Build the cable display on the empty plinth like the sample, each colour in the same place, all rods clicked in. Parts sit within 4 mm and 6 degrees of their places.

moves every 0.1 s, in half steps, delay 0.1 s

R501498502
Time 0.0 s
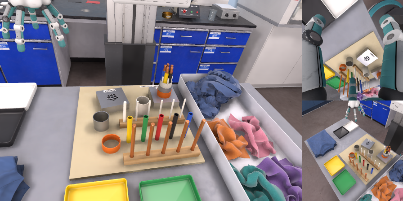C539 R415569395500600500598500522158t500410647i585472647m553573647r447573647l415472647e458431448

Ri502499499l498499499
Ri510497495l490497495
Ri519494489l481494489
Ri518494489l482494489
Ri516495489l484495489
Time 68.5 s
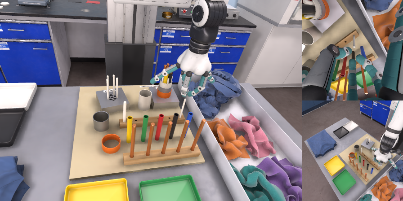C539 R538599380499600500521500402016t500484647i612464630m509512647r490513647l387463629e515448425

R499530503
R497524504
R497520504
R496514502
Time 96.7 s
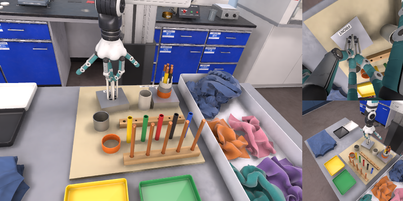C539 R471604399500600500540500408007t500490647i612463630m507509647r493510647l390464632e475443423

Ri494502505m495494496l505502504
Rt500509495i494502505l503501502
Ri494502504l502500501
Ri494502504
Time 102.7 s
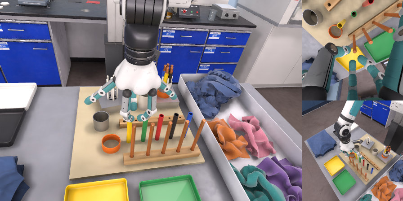C539 R496588335500600500522500403024t500480647i613464629m512516647r488516647l388464630e491456410

R500528496
R498522501
R497516504
R497510504
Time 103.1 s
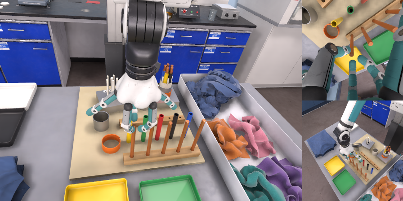C539 R497595333500600500522500403024t500480647i613464629m512516647r488516647l388464630e491461407

R499506503
R499502503
hold
hold
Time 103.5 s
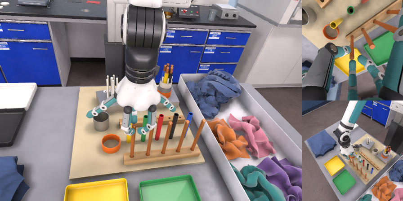C539 R497596333500600499522499403024t500480647i613464629m512516647r488516647l388464630e491462407

R496498502
hold
R495496503
hold
hold
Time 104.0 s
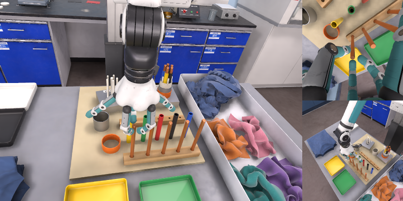C539 R496596333500600499522499403024t500480647i613464629m512516647r488516647l388464630e491462407

R498498501
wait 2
Rt500502500m499499500r501498500l499500499
Rt500506500m497496500r503496500
Rr503496500
Rt500506500m497496500r503496500
Rt500506500m497495500r503495500l498499498
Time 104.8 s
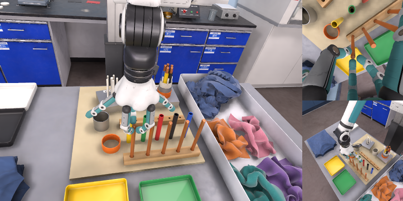C539 R496596333500600499522499403016t500485647i613464629m510513647r490513647l389464631e491462407

Rt500506500m497495500r503495500
Rm497495499r504495499
Rt500505497m497497497r503497497
Rt500511493i496501504m494493494r506493494l502501502
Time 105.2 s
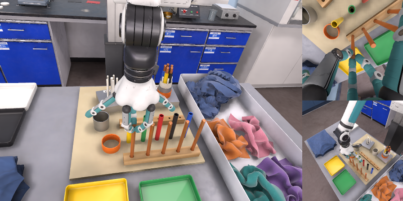C539 R496596333500600499522499403008t500489648i613464629m508510648r492510648l388464630e491462407

Rt500516489i494502505m491489491r508489491l505502504
Ri494502505m491488491r509488491l508502507
Ri494502505l506502505
Ri494502505r509489492l506502505
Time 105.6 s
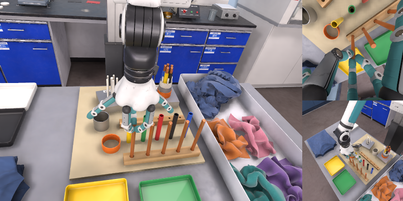C539 R496596333500600499522500403006t500491646i607465634m507510647r493509647l393465634e491462407

Ri494502505l505502504
Ri494502504l504501502
Ri494502504l502501501
Ri495501503l501500501
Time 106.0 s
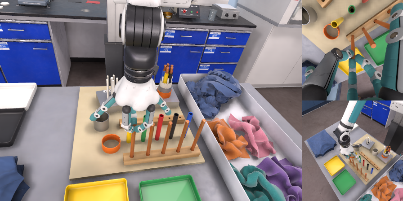C539 R496596333500600499522499403006t500491646i601467639m507510647r493509647l399467639e491462407

R498490501i495502503l505502503
R498482501
R499472503i497501502l503501502
R497462504i497501501l503501501
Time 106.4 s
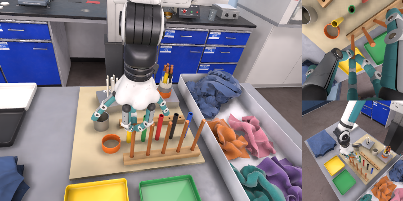C539 R496595333500600499522499403006t500491646i595469643m507510647r493509647l404469642e491461407

R498452501
R498444501
R498434501i497501501l504501502
R496424502
